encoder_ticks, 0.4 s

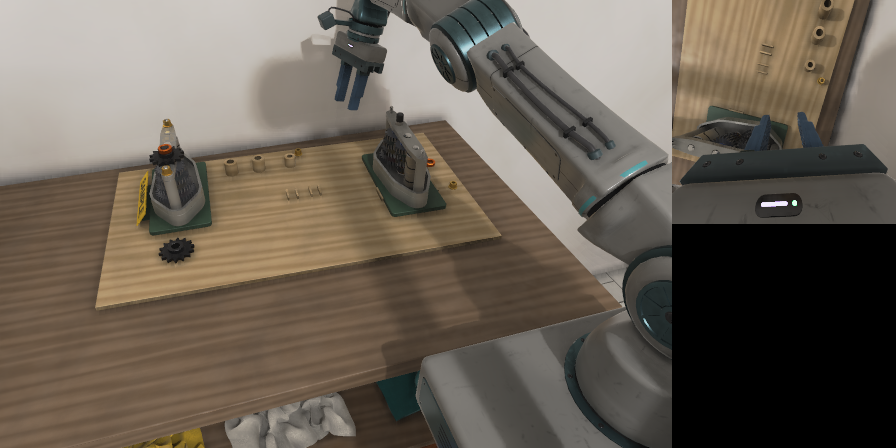R joints -13 69 -28 31 42 89 71, 755 136 167, -9 27 -96, 95 30 0, 38. Torso joints 555. Base. Camera -132 403 613, 74 -20 -64, -27 -96 -1
1900,2835,1727,2397,2527,3058,2851,38,555,0,0,2048

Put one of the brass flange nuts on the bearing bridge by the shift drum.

1860,2817,1746,2532,2637,2821,3165,38,555,0,0,2048
